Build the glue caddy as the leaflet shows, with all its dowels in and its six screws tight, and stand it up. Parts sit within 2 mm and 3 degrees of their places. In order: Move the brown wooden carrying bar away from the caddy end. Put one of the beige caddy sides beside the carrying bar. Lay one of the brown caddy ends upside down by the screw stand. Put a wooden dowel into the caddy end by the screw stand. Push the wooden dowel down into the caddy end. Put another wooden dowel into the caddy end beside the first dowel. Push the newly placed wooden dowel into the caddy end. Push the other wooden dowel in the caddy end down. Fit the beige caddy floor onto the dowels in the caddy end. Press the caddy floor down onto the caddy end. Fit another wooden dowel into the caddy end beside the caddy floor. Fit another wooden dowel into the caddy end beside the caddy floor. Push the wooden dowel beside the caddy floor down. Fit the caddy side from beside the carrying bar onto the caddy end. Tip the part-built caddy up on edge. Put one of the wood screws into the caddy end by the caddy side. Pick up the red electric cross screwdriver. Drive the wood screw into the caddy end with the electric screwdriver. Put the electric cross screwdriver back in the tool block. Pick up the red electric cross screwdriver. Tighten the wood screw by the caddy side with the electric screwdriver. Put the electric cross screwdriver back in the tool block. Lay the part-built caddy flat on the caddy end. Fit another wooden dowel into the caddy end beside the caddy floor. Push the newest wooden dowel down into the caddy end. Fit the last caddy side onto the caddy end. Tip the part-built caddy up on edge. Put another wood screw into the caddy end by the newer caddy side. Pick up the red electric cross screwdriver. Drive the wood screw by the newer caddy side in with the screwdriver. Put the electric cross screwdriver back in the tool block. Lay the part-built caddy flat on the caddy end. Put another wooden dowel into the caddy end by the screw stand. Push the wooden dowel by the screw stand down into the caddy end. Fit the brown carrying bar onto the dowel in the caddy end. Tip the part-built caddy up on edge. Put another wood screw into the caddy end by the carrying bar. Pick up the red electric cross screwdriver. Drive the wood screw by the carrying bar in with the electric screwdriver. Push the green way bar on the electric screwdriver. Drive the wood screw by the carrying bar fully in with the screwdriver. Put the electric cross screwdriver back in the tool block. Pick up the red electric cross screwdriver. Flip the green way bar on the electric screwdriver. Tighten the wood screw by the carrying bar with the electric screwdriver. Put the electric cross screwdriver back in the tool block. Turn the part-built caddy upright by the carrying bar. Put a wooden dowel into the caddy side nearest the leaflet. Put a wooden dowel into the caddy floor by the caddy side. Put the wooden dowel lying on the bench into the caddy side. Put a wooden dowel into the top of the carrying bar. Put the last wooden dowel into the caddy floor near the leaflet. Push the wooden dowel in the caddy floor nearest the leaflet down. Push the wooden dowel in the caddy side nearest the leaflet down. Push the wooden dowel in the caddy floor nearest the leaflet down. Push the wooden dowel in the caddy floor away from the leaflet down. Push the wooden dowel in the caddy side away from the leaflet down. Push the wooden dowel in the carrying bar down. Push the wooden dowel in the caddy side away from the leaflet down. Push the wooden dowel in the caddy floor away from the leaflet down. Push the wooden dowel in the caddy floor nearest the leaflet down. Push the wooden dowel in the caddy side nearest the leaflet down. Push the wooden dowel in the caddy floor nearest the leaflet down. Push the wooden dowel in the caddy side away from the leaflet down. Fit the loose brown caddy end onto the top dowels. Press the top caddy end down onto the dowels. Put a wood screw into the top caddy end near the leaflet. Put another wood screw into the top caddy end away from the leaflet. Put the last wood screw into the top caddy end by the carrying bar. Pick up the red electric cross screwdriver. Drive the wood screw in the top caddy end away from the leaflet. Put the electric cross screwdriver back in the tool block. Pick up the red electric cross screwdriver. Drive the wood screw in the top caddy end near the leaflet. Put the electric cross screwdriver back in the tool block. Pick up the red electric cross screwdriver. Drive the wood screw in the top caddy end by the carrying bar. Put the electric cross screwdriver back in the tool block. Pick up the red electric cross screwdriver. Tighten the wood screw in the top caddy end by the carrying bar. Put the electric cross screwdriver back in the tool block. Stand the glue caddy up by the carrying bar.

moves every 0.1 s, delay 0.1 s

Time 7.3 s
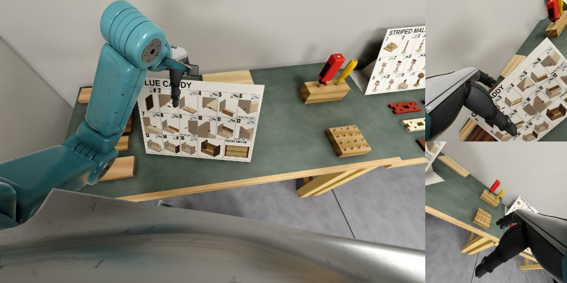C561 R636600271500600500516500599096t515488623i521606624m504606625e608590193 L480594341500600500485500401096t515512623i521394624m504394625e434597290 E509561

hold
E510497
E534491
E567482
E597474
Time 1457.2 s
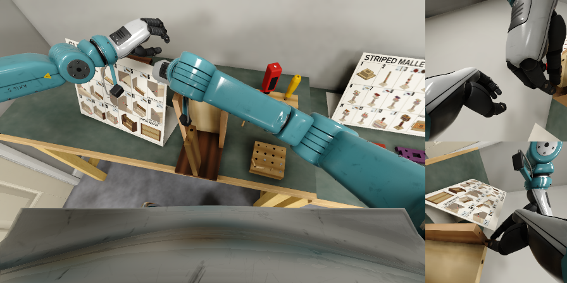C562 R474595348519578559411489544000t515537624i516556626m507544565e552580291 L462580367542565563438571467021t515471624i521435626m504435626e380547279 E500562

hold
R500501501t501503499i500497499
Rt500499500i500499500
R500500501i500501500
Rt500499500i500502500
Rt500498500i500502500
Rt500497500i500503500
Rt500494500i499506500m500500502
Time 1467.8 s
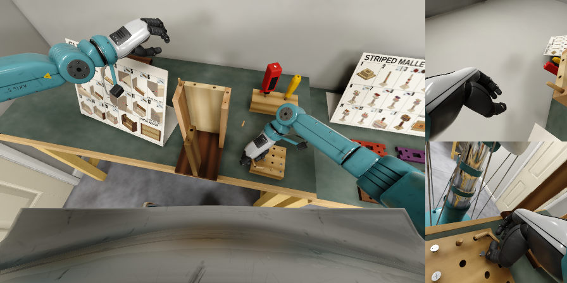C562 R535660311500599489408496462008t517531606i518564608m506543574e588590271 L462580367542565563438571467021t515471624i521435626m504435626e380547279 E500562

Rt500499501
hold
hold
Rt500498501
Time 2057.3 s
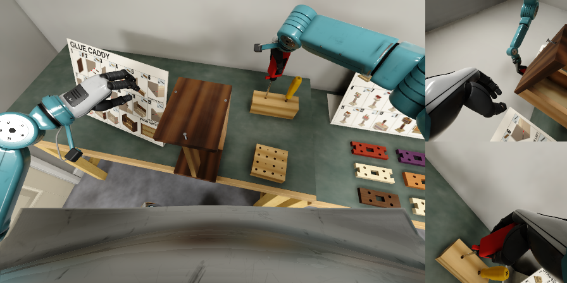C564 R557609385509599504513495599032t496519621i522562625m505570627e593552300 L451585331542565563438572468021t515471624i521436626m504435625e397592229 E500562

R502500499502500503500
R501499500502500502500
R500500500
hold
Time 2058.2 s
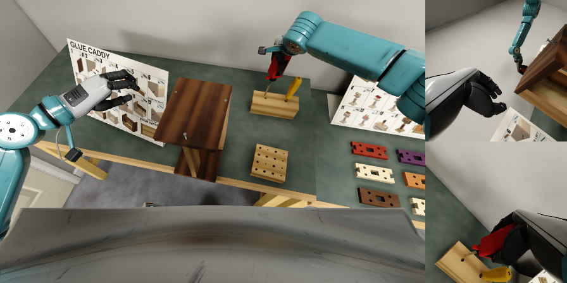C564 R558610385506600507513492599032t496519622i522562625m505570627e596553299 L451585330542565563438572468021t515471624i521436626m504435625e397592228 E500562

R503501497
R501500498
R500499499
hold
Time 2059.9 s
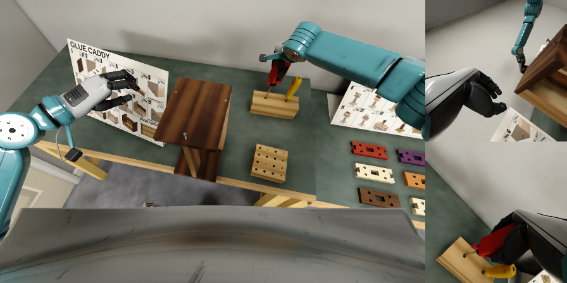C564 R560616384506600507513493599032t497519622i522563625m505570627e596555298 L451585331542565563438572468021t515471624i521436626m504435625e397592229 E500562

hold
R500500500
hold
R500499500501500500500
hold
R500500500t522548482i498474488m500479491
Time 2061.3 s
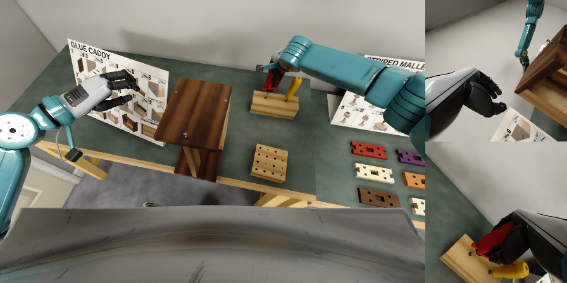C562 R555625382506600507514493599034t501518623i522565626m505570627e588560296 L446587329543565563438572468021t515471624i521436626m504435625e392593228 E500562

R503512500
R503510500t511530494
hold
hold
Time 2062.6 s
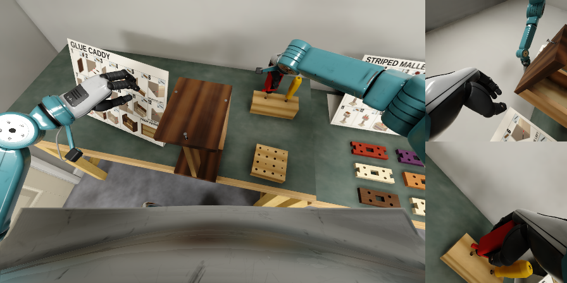C562 R555627382506600507514492599040t501515622i523567626m505573627e589561296 L446587329543565563438572468021t515471624i521436626m504435625e392593228 E500562

Rt513500502m499502499
Rt514502502
Rt512499501i499505500m500503499
Rt509495500i499508500m500507499
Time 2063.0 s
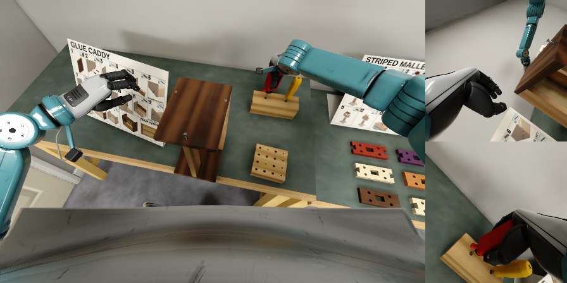C562 R555627382506600507514492599049t514512625i522575626m504576626e589561296 L446587329543565563438572468021t515471624i521436626m504435625e392593228 E500562

Rt506495500
Rt503496500
R501502500t500495500i500503500m500503500
Rt498490499i500508500m500508500
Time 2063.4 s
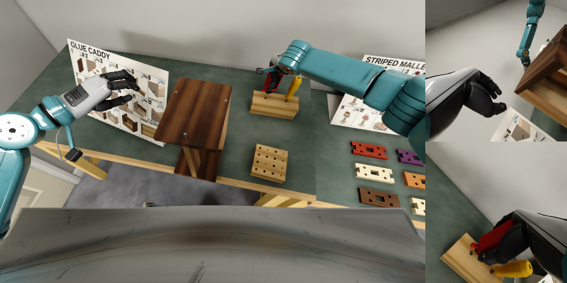C562 R555627382505600507514492599061t522506625i521583626m504583625e589561296 L446587329543565563438572468021t515471624i521436626m504435625e392593228 E500562

Rt497488499i500509500m500508500
Rt497490499m500506500
Rt496494499
R500500500499498500500t497498499
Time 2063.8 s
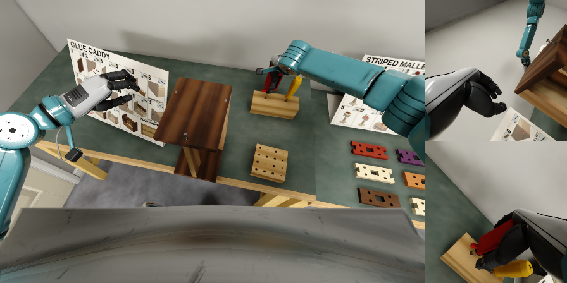C562 R555627382505600507514492599082t519494624i521591626m504591625e589561296 L446587329543565563438572468021t515471624i521436626m504435625e392593228 E500562

R500497499498496501500t497503501m500499500
R500494499498494501500t499513502i500495500m500496500
R499491499497493502500t499515502i500494500
R498490499497492502500t500516501i500492500m500496500
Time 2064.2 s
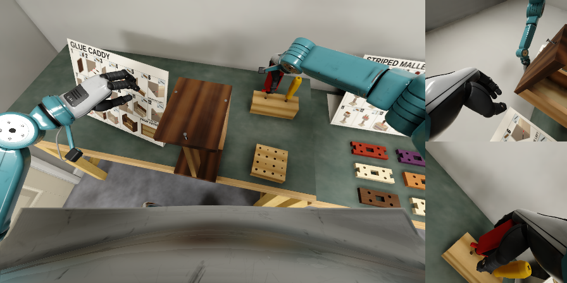C564 R559624383504600505506494600074t516500625i521589626m504589625e595558297 L451585331542565563438572468021t515471624i521436626m504435625e398592229 E500562

R498489499497492502500t499497499i500505500m500505500
R499490498497493502500
R500493498498494501500t500492499
R500496498499496501500
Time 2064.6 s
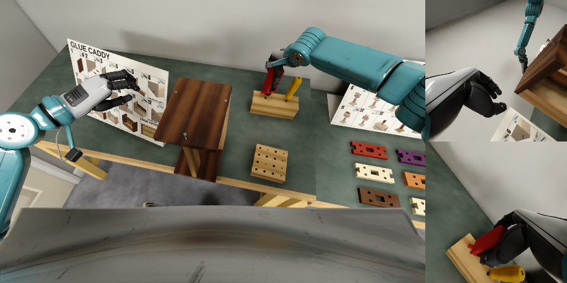C564 R559620382501600501495499600074t515502625i521592626m504592625e598555297 L451585331542565563438572468021t515471624i521436626m504435625e398592229 E500562

R500497499499498501500
hold
hold
hold
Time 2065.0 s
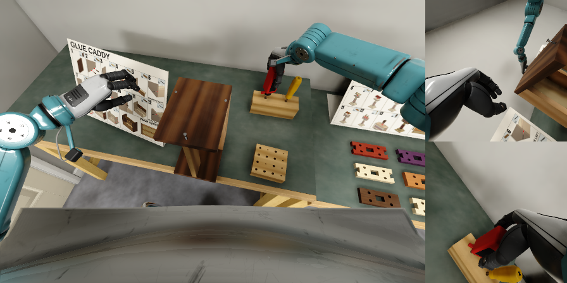C563 R559619382500600500492500600077t515501624i521592626m504593625e598555297 L451585331542565563438572468021t515471624i521436626m504435625e398592229 E500562

R500502499500497500500t500501500m500499500
R501504499500494500500t500503500i500499500m500497500
R503506500500492500500m500499500
R504507501500490500500t500508500i500496500m500498500
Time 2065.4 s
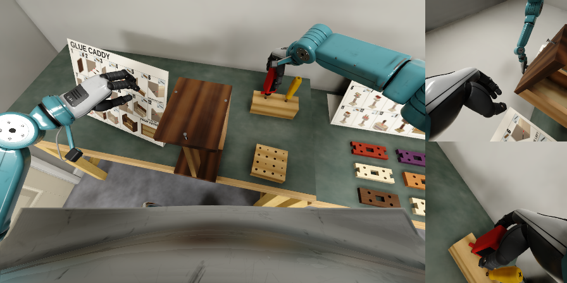C563 R559620382500600500487500599074t515502624i521592626m504592625e599555297 L451585331542565563438572468021t515471624i521436626m504435625e398592229 E500562

R504508501500488500500t500503500m500496500
R503508500500489500500t500504500i500496500m500495500
R502509500500493500500t500503500i500496500m500495500
R501509500t500505500i500496500m500495500
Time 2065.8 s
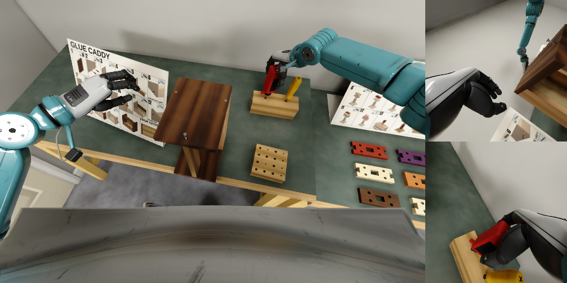C564 R560623382500600500473500596066t515507624i521588626m504588625e599556296 L451585331542565563438572468021t515471624i521436626m504435625e398592229 E500562

R500507500i500496500m500496500
R500505500i500496500m500496500
R500504500t500502500i500499500m500499500
R500503500t500506500i500497500m500498500
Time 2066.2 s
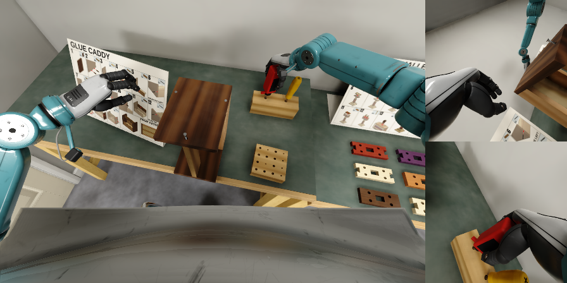C564 R561626382500600500470500595056t516511624i521583626m504583625e598558296 L451585331542565563438572468021t515471624i521436626m504435625e398592229 E500562

Rt500501500i500499500m500499500
Rt500504500i500496500m500498500
Rt500498500i501500500m500499500
Rm500501500
Rt500498500i500500499m500499500
Ri500499500
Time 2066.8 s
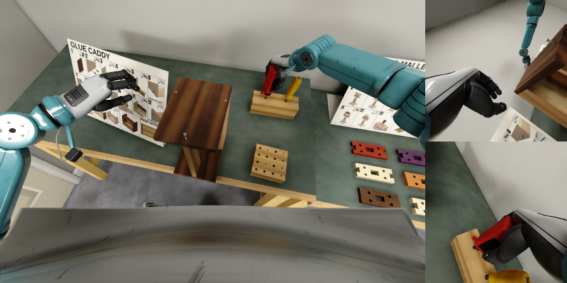C563 R561627382500600500470500596052t515513624i521580625m504581625e597558296 L451585331542565563438572468021t515471624i521436626m504435625e398592229 E500562

R500501500t500503500i500497500m500497500
Rt500505500i500495500m500495500
Ri500495500m500495500
Rt500504500i500495500m500495500
Rt500504500i500495500m500495500
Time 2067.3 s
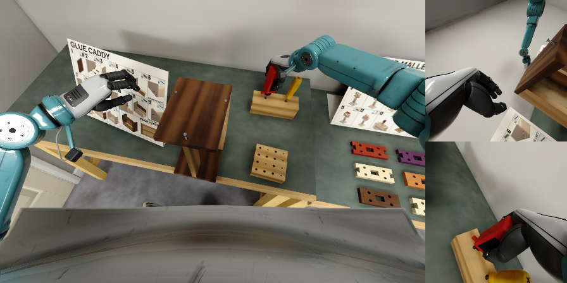C564 R561627382500600500470500596044t516517624i521576625m504576625e597558296 L451585331542565563438572468021t515471624i521436626m504435625e398592229 E500562

Rt500504500i500495500m500495500
Rt499500500i500499500m499500500
Rt500504499i500498499m500500499
Rt500508499i500495499m500498499
Rt501511498i499493499m501497499
hold
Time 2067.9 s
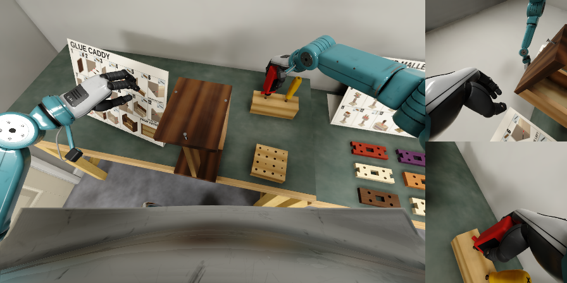C564 R561627382500600500470500596038t516520624i521573625m504573625e597558296 L451585331542565563438572468021t515471624i521436626m504435625e398592229 E500562

Ri499492498m500496499
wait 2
R500501500i500493499
R499502499
R499503499
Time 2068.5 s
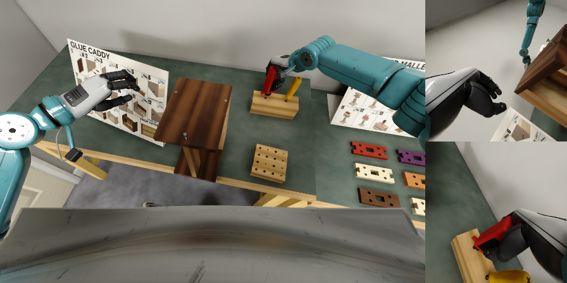C563 R560627382500600501470500596037t516520624i521573625m504572625e597558296 L451585330542565563438572468021t515471624i521436626m504435625e398592229 E500562

R500504499
hold
hold
hold
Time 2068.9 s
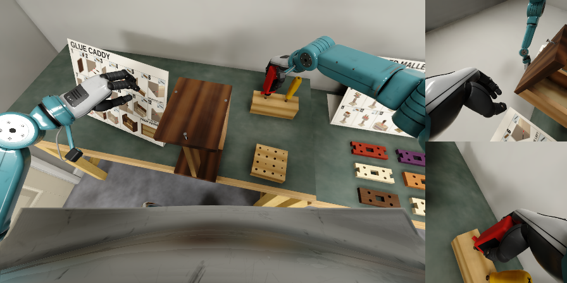C562 R556628380500600501471499596037t515520624i521573625m504572625e592559294 L446587329543565563438572468021t515471624i521436626m504435625e392593228 E500562

Rt501519496i500487498m500494499
R501502500t502531491i499479494m500489497
Rt503535488i499476493m500488496
Rt504536488m501487497
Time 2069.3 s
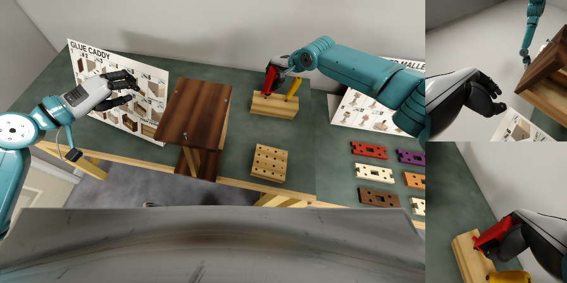C562 R556628380500600501471499596036t515521624i521572625m504572625e592559294 L446587329543565563438572468021t515471624i521436626m504435625e392593228 E500562

R500502499
Ri500476493m501487496
hold
R500502500499500500500
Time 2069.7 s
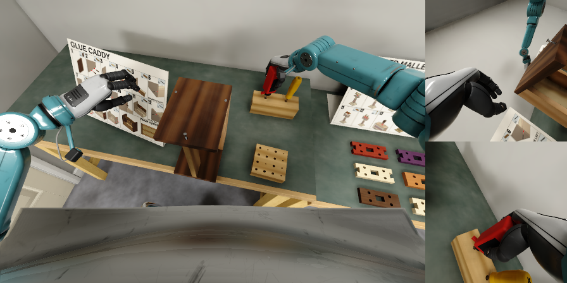C562 R556628380500600501471499596035t515521624i522572625m505572625e592559294 L446587329543565563438572468021t515471624i521436626m504435625e392593228 E500562

Re499497502
R500502499
R501502499
hold
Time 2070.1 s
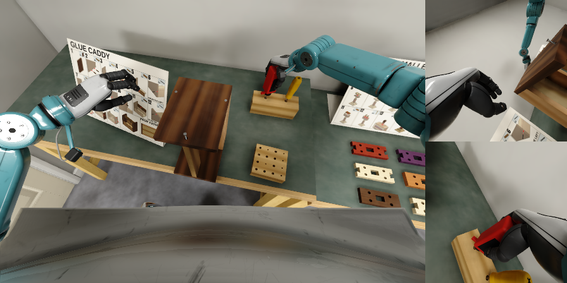C563 R560627382500600500470500596035t515521624i522571625m505572625e597557297 L451585331542565563438572468021t515471624i521436626m504435625e398592229 E500562

R500500499
R500496499
R500489500
R499481501
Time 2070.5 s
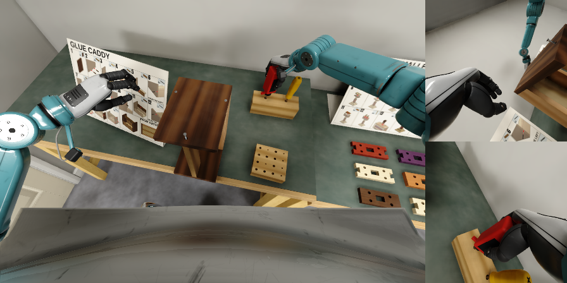C564 R560625382500600500470500596035t515521624i522572625m505572625e598556296 L451585331542565563438572467021t515471624i521436626m504435625e397592228 E500562

R499477500
R499476500
R499476500
R499477500
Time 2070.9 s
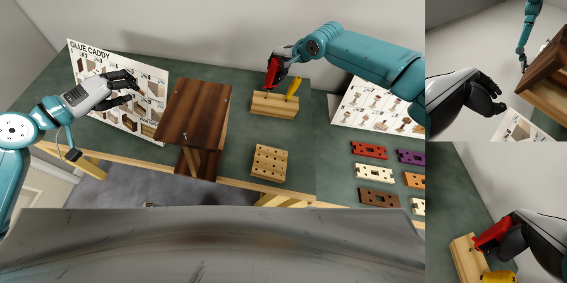C564 R560616382500600500470500596035t515521624i522571625m505572625e601552296 L451585331542565563438572468021t515471624i521436626m504435625e397592229 E500562

R500477501
R500477500
R500479500t505536487
R500483500
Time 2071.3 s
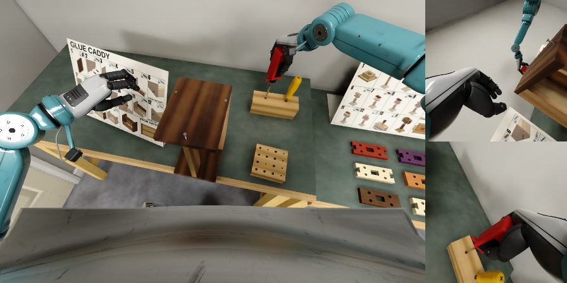C564 R560607382500600500470500595035t515521624i522571625m505572625e602549296 L451585330542565563438572468021t515471624i521436626m504435625e397592229 E500562

R500487500
R500490500
R500491499500499500500e502493500
R500487498500498500500e504491500
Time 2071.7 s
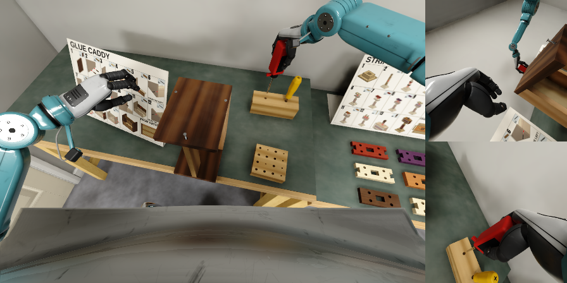C564 R560603382500600500470500595035t516521624i522572625m505572625e603547296 L451585330542565563438572468021t515471624i521436626m504435625e397592228 E500562

R499479497500497500500e505490499
R498471495500495500500e506488498
R497464495500494500500e506484498
R499463495500495500500
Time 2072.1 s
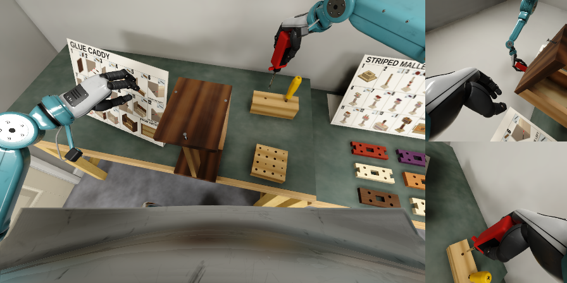C564 R560593380500600500465500594035t516521624i522572625m505572625e605543296 L451585330542565563438572468021t515471624i521436626m504435625e397592228 E500562

R500463495499495500500
R500463494499494500500
R499464494500494500500
R499464494500495500500
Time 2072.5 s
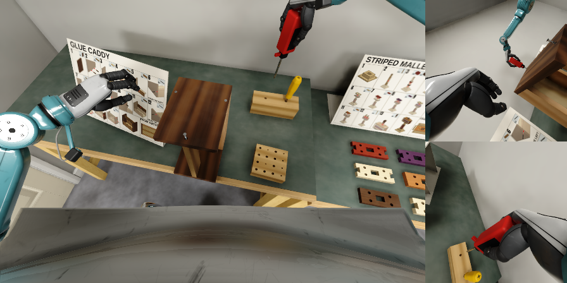C564 R559578378501600500457500590035t516521624i522572625m505572625e607536295 L451585330542565563438572468021t515471624i521436626m504435625e397592228 E500562

R499465494500495500500
R498466492500494500500
R495469489500494501500e502485499
R490476484499495500500
